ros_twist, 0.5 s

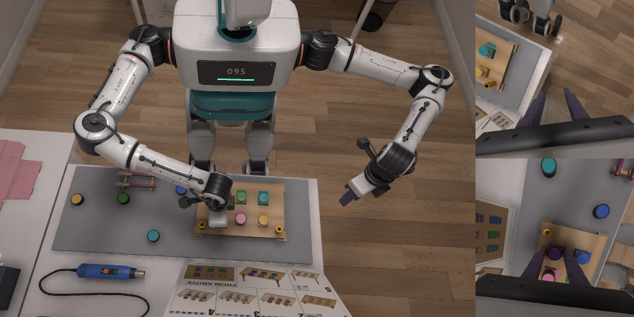R 458 -48 54, 0 -1 -100, -100 -3 0, 46. L 418 350 130, 0 0 -100, -50 87 0, 49. Base. Camera 706 -35 989, -43 5 -90, 2 100 5

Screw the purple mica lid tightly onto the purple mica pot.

right_twist: {linear: {x: 0.000, y: 0.000, z: 0.000}, angular: {x: 0.00, y: 0.00, z: 1.82}}
right_gripper: {position: 0.046}
left_twist: {linear: {x: 0.000, y: 0.000, z: 0.000}, angular: {x: 0.00, y: 0.00, z: 0.00}}
left_gripper: {position: 0.049}
cmd_vel: {linear: {x: 0.000, y: 0.000}, angular: {z: 0.000}}
